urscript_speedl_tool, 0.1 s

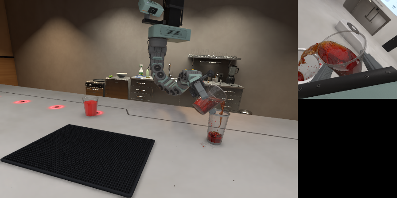R 244 148 559, 2 32 -95, -59 -76 -27, 75. Base. Camera 1262, 1 25 97, 100 -6 0

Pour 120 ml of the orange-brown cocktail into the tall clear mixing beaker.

speedl(in_tool([0.001, 0.003, 0.004, -0.10, -0.01, -0.21]), a=5)
rq_move(86)
set_base([0.000, 0.000, 0.00])
